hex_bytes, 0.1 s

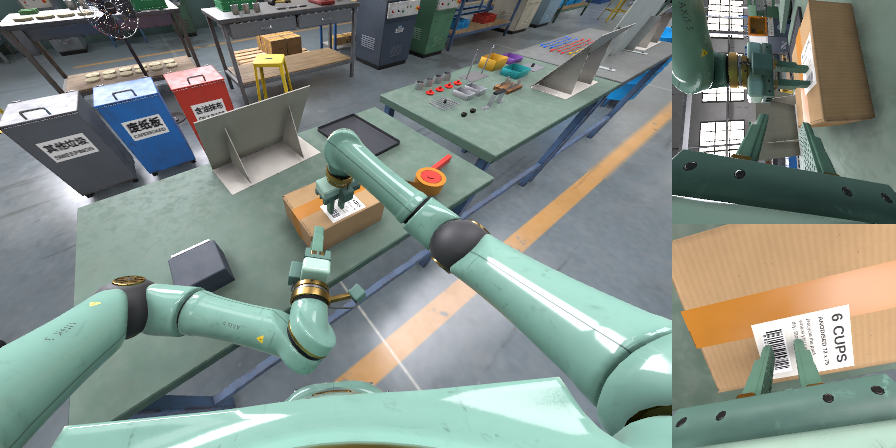R -1 480 438, -8 99 12, 83 0 55, 26. L -42 413 280, 2 15 99, -22 97 -14, 40. Base. Head -5 52. Camera 1359, 0 79 62, 100 0 0

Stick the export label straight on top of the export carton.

80C8327338008008008BD800800800800800800A28800800800800800
